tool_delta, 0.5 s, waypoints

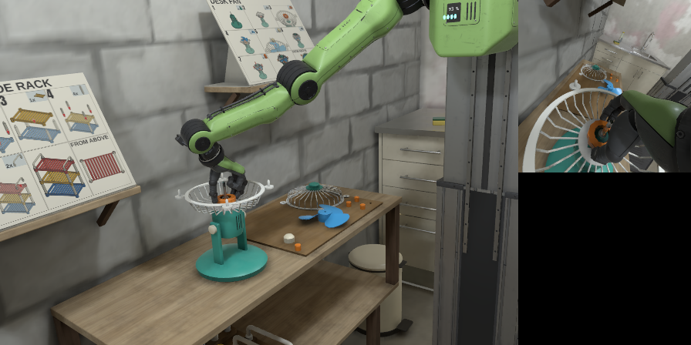R -121 404 1207, -15 98 14, 77 2 63, 49, tips 15 13 125, 24 77 125, 7 77 125, -10 43 56. Base. Camera 613, -2 27 96, 100 7 0

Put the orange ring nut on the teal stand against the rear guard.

R501499500512478427520t500492500i499514500m500512500r500498506 B500500500
